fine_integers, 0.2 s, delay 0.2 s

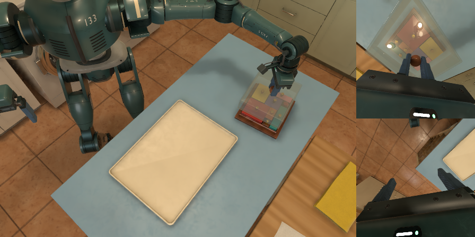R 420 -190 1129, 0 0 -100, 0 100 0, 110. L 383 650 951, 0 -1 -100, -97 26 0, 25. Base. Camera 876 150 1737, -50 14 -86, 25 97 1
42021,-18952,112910,25,31412,6,11000,38299,65041,95060,19155,-24884,99,2480,0,0,0

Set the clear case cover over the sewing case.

42003,-18988,112910,25,31414,5,11000,38162,66408,93240,19273,-24813,-93,90,-8,-25,3
